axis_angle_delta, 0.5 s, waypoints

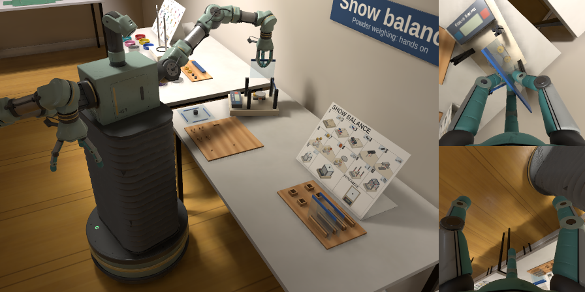R 338 -328 273, 0 0 -100, 0 100 0, 142, tips 0 -82 147, 71 41 147, -71 41 147. L 87 793 225, -2 2 -100, -78 63 3, 0, tips 0 9 147, 6 -5 146, -6 -5 146. Base. Camera 1383 -628 1029, -62 54 -58, 64 76 2

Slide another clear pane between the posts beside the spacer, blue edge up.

right position: 0.0 0.0 0.0; rotation: 1.00 -0.02 -0.01 0.1
left position: -1.1 -0.2 0.3; rotation: 0.52 -0.06 0.85 1.2; gripper: 0.0; thumb: 0.0 -1.2 -0.6; index: -1.3 0.9 -0.9; middle: 1.2 0.9 -0.8
base: 0.0 0.0 0.0
